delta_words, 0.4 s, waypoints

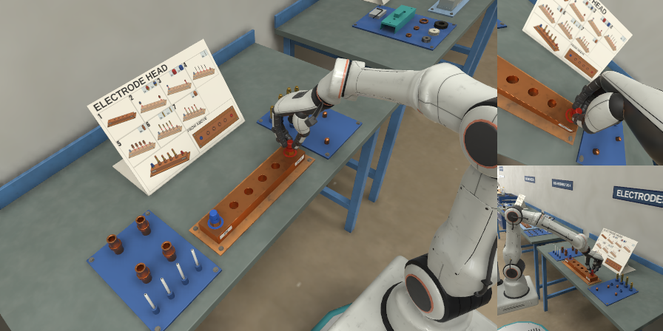R 70 748 775, -1 100 0, -75 -1 66, 8, tips 21 52 176, 34 80 177, 8 81 177, -14 61 80, -31 59 73. Base. Camera 826, -5 73 68, 100 7 0

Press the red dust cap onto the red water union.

R up 3 tipaway 0 open 73t498442501i491559501m500483433r500497511l502496506 B500500500
